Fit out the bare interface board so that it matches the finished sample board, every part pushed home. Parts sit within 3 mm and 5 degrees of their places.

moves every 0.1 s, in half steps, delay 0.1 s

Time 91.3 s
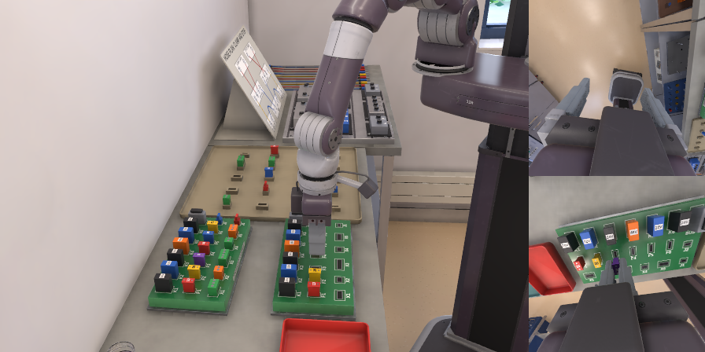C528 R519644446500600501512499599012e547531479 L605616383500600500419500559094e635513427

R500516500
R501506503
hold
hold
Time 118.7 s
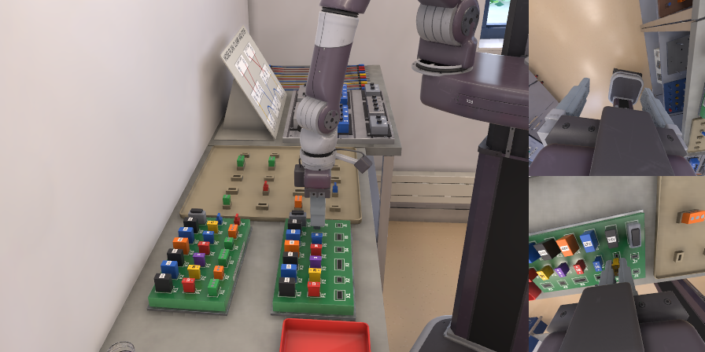C528 R521647474500600500512500599012e542525491 L604616383500600500419500559094e635513427

hold
hold
R502504501
R503510503
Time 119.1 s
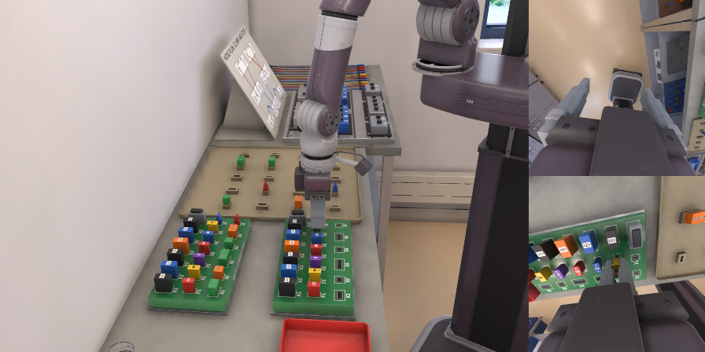C528 R521647474500600500512500599012e542525491 L605616383500600500419500559094e635513427

R503516503
R502518501
R502522501
R502524501
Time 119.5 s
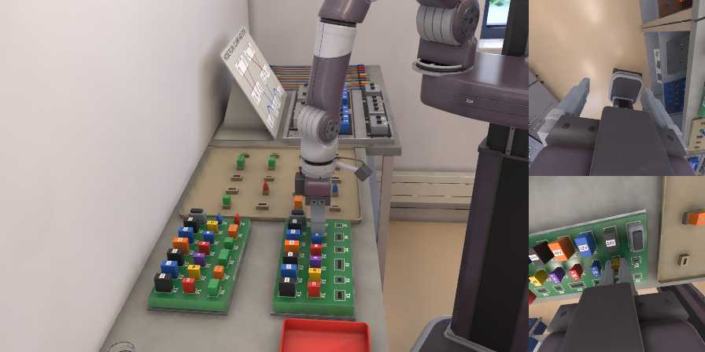C528 R521651474500600500512500599012e541528490 L605615383500600500419500559094e635513427

R502520501
hold
R502510501
R502502501
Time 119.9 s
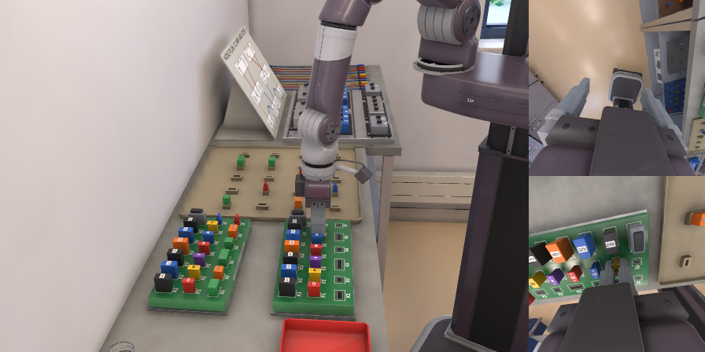C528 R521652474500600500512500599012e541530490 L605616383500600500419500559094e635514427

hold
hold
hold
hold
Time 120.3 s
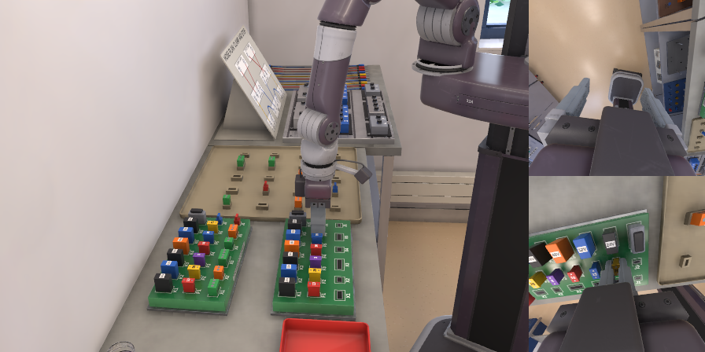C528 R521652474500600500512500599012e541529490 L605616383500600500419500559094e635513427

R502498501
hold
hold
hold
R502498501500500500516
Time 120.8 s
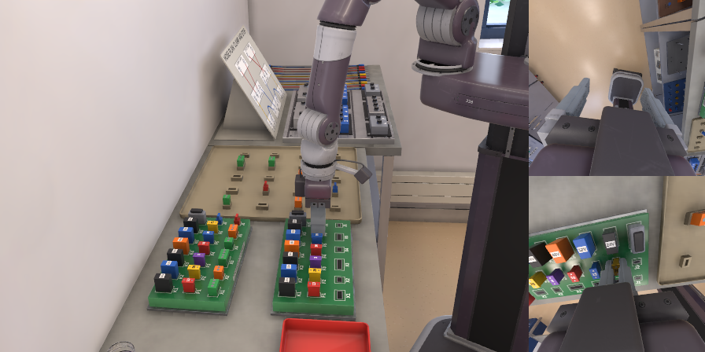C528 R521652474500600500512500599012e541529490 L605616383500600500419500559094e635513427

hold
hold
hold
hold
R502480501
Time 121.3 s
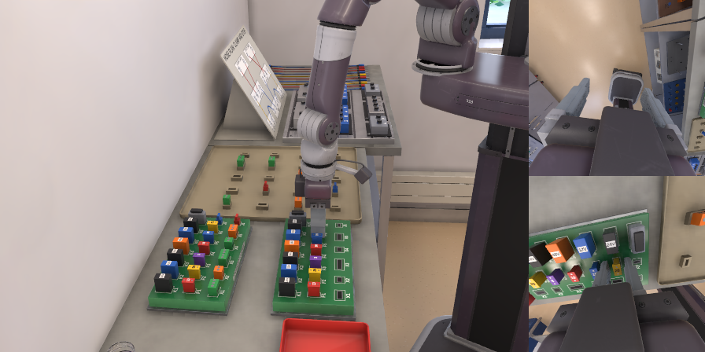C528 R521652474500600500512500599028e541529490 L605616383500600500419500559094e635513427

R505460504
R512456532
R521464566
R528478594
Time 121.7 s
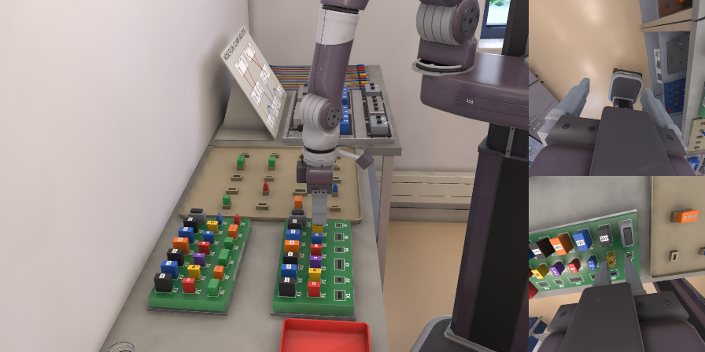C528 R523644479500600500512500599028e543523493 L605616383500600500419500559094e635513427

R533490607500500500500
R537498609
R536500606e477490560 Le498504499
R535504608e470496566 Le500506500
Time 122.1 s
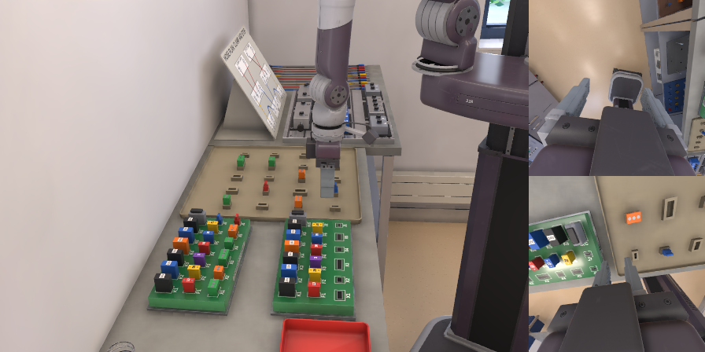C528 R529643501499600500512501599028e541517505 L605616383500600500419500559094e635513427

R536506606e474504576
R531512593
R524520572
R515522544
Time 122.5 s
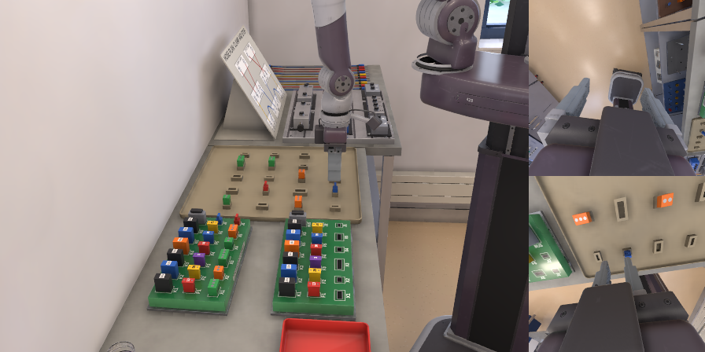C528 R535645522500600499512501599028e535517521 L605615383500600500419500559094e635514427

R507516519
R504508506
R504502502
hold
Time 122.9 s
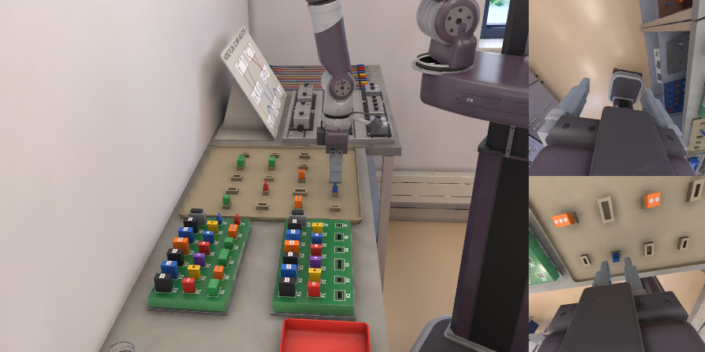C528 R536648526500600500512500599028e533521526 L604616383500600500419500559094e635514427

hold
R502518501
R502536501
R502536501
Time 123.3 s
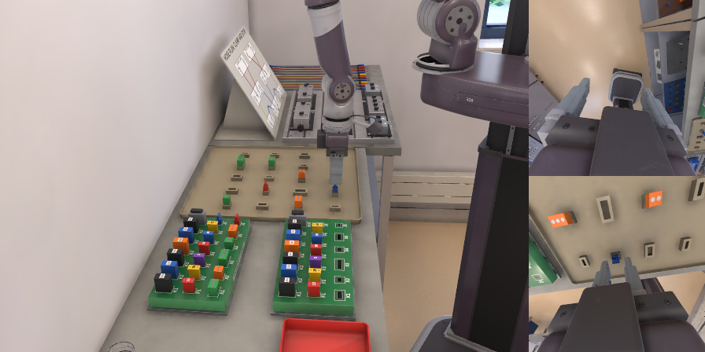C528 R537651526500600500512500599028e532523526 L605616383500600500419500559094e635514427

R500528500
R502514501
hold
hold
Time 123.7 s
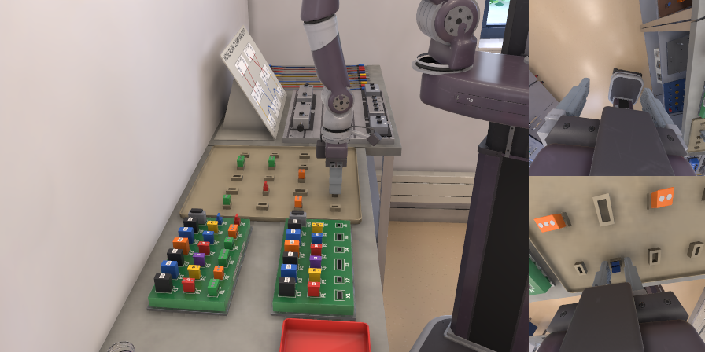C528 R536656526500600500512500599028e529529525 L604616383500600500419500559094e635514427

hold
R502498501500500500472
hold
hold
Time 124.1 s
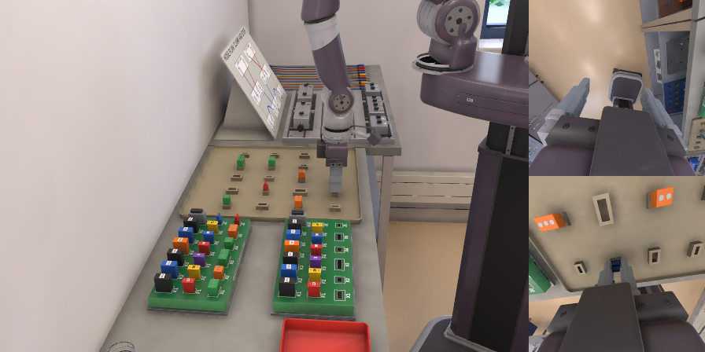C528 R537656526500600500512500599013e529529525 L605616383500600500419500559094e635514427

hold
R502496501
R502482501
R501464498
R499446488
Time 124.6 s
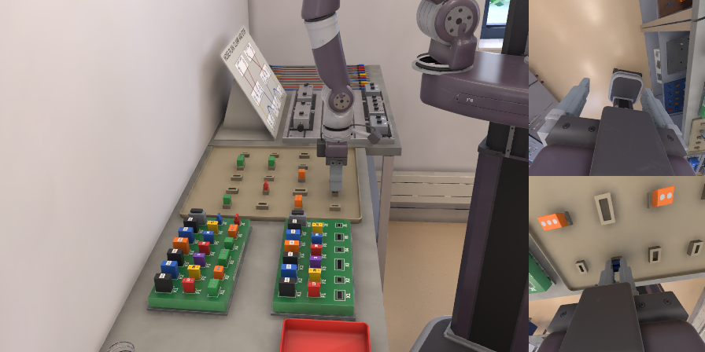C528 R536653526500600500512500599013e531525525 L604616383500600500419500559094e635514427

R494434475
R483444451
R474464427
R470484410
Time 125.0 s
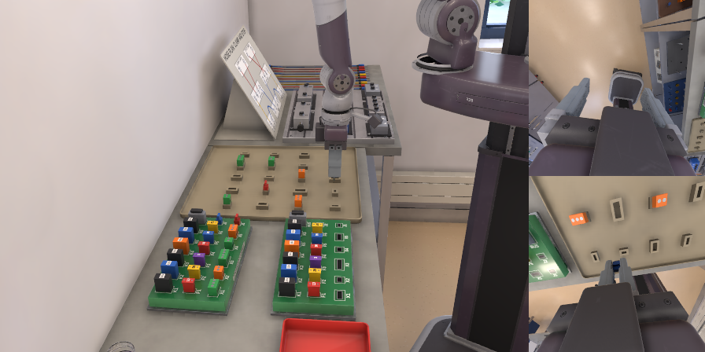C528 R535642520500600500512500599013e537515520 L605615384500600500419500559094e635514427

R470494405
R468496405
R468498405
R476508412
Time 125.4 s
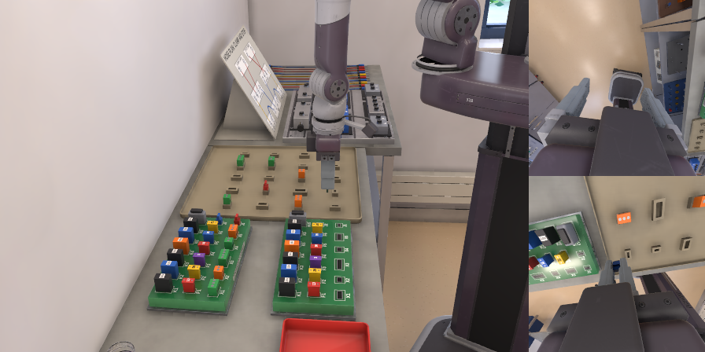C528 R528641500500600500512499599013e540514506 L604616383500600500419500559094e635514427

R483518426
R487526450
R492528474
R496520489
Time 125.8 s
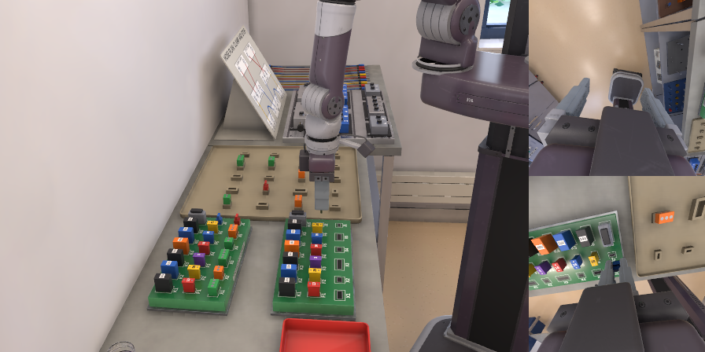C528 R524644485500600501512499599013e541520496 L605616383500600500419500559094e635514427

R501512498
hold
hold
hold
